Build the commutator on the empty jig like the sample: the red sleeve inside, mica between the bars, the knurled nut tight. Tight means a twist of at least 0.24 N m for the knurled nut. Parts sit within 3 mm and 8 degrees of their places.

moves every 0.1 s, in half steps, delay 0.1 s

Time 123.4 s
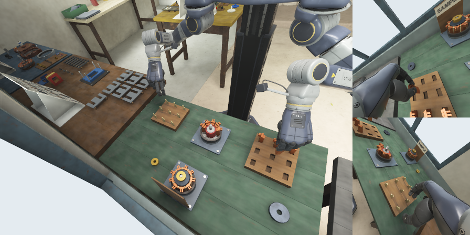C551 R461629403500600500496500400052t515514624i524581626m506580625r490540566l479539559e473614496 L563630315502600499528500596000t515462624i516443625m507455563r490457556l478458551e642609339

L442496522501492497500e424476450
L439496526501492497500e424452445
L439496526499492498500e423442448
L440496523499492498500t504485495e420440456
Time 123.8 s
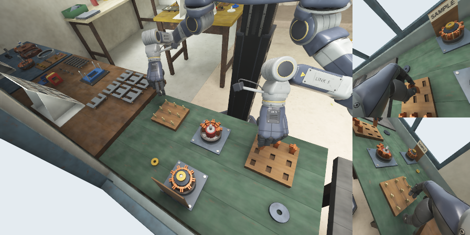C551 R461629403500600500496500400052t515514624i524581626m506580625r490540566l479539559e473614496 L550629320504600500522499597000t515462624i516443625m507455563r490457556l478458551e625604327

L439494524499492498500e418438465
L439492526499492498500e415438475
L442494527499492498500e417440483
L444496526499492498500e418442491
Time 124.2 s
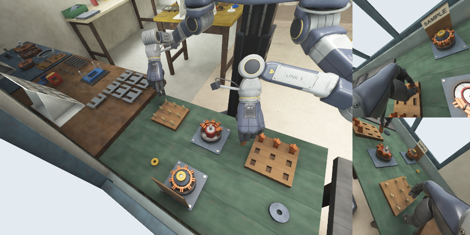C551 R461629403500600500496500400052t515514624i524581626m506580625r490540566l479539559e473614496 L536628325506600499516500599000t516463624i516443625m507455563r490457556l478458551e607590319

L441496525501492497500e419444500
L440496523501492497500e422442505
L440496523499492498500e422442511
L443494524500492500500e426448521
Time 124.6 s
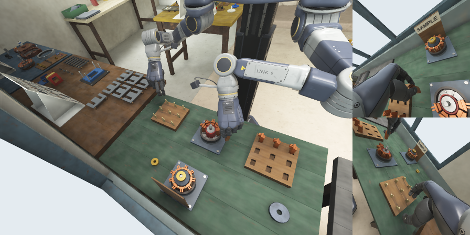C551 R461629403500600500496500400052t515514624i524581626m506580625r490540566l479539559e473614496 L522628331508600500509500600000t516463624i516443625m507455563r490457556l478458551e589577319

L446494527500490500500e430448525
L448500526499490498500e429454532
L451500532499488498500e429458537
L457498542502480499500t501485494e429462543
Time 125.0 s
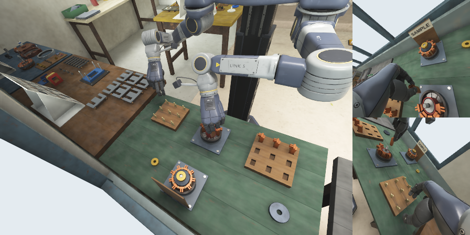C551 R461629403500600500496500400052t515514624i524581626m506580625r490540566l479539559e473614496 L509627336510600500502500600000t516463624i516443625m507455563r490457556l478458551e572566325

L470500541500478500500e442472542
L485508530500484500500e462488529
L496508517500492500500
hold
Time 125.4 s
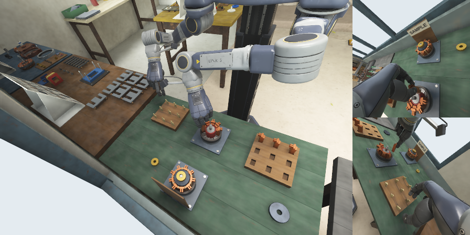C551 R461629404500600500496500400052t515514624i524581626m506580625r490540566l479539559e473614496 L502629344510599501488500599000t516462624i516443625m507455563r490457556l478458551e559560333

hold
hold
L501498502
hold
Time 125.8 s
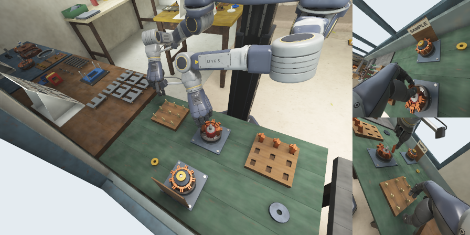C551 R461629403500600500496500400052t515514624i524581626m506581625r490540566l479539559e473614496 L502629345510599501487500599000t516462624i516443625m507455563r490457556l478458551e559560333

hold
L503500501499498498500e494492507
L503504503498498494500e487486514
L503508503497500493500
